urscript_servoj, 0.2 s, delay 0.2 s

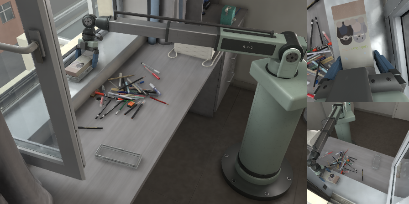R joints 27 95 226 268 22 -87 -72, 995 -384 128, 28 28 -92, 71 -70 0, 94. Camera 1115 1065 1059, -25 -72 -65, -95 33 0
servoj([0.4668, 1.6497, 0.226, 0.268, 0.3897, -1.5234, -1.2562])
rq_move(0)

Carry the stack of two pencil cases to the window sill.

servoj([0.4746, 1.6693, 0.226, 0.267, 0.3904, -1.5446, -1.2560])
